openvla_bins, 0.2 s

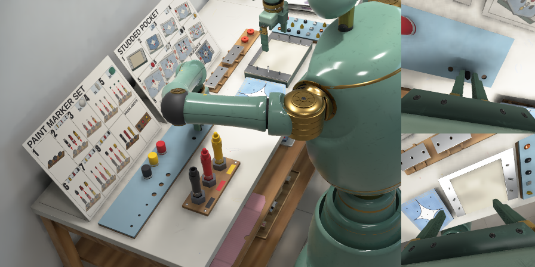R 251 -323 2073, 11 71 69, 58 -62 53, 110. L -5 -29 1970, 11 71 69, 44 -66 61, 17. Base. Camera 1379, -11 -71 -69

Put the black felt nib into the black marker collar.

128 128 128 128 128 128 255 128 128 127 128 128 128 0 128 128 128
